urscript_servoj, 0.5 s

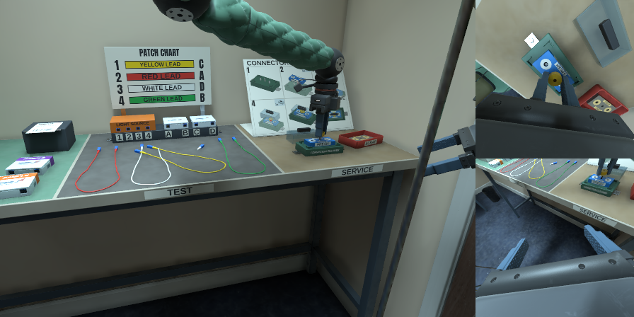R joints -23 6 2 126 55 -66 117, 497 -138 97, 49 71 -51, 84 -53 8, 110. L joints 67 18 -94 74 71 -74 -71, 827 -22 65, 0 0 -100, 75 -66 0, 25. Torso joints 943. Base. Camera -96 322 341, 93 -8 -36, -8 -100 1
servoj([-0.4040, 0.1037, 0.0277, 2.1932, 0.9557, -1.1560, 2.0359]) # right
rq_move(0) # right
servoj([1.1639, 0.3090, -1.6445, 1.2945, 1.2347, -1.2843, -1.2403]) # left
rq_move(198) # left
set_torso([0.943])
set_base([0.000, 0.000, 0.0000])

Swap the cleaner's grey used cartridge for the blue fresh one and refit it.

servoj([1.1591, 0.3082, -1.6456, 1.2917, 1.2316, -1.2803, -1.2414]) # left
rq_move(254) # left
set_base([0.000, 0.000, 0.0001])
